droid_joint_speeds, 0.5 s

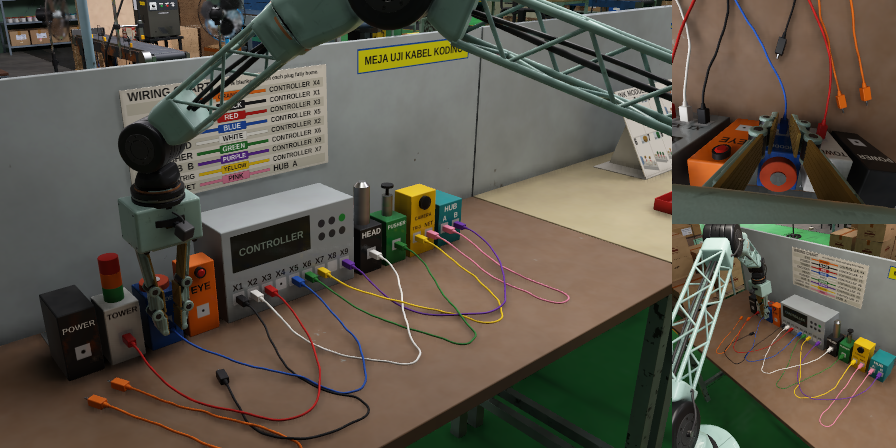R joints 53 63 63 -2 51 38, 628 -823 924, 0 -5 -100, 100 0 0, 23. Torso joints 230. Base. Camera 1041 233 1540, -56 -74 -37, -79 61 -2

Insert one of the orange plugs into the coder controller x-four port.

[-0.11, -0.02, -0.12, 0.01, 0.12, -0.29, 0.85, 0.000, 0.000, 0.000, 0.002]
